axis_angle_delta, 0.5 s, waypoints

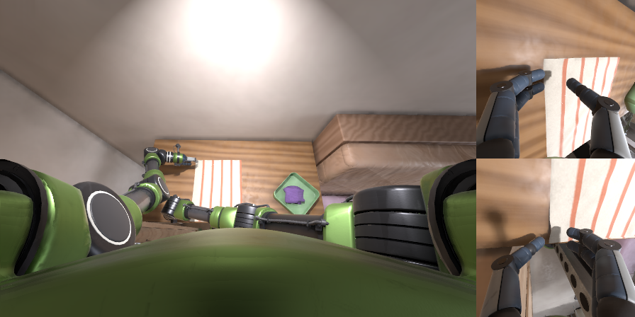R 186 275 841, 4 -27 -96, 16 -95 27, 34, tips 0 -26 145, 12 25 147, -12 25 147. L 491 279 840, 18 -47 -86, -7 -88 47, 33, tips 0 26 145, 12 -25 146, -12 -25 146. Base. Head 0 66. Camera 93 4 1789, 41 0 -91, 0 -100 0

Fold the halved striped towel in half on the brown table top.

right position: 0.1 0.8 2.3; rotation: -0.91 -0.25 -0.34 0.1; thumb: 0.0 0.0 0.0; index: 0.0 0.0 0.0; middle: 0.0 0.0 0.0
left position: -0.9 0.9 2.3; gripper: 3.4; thumb: 0.0 0.1 0.0; index: 0.0 0.0 0.0; middle: 0.0 0.0 0.1
base: 0.0 0.0 0.0
head: 0.1 0.0
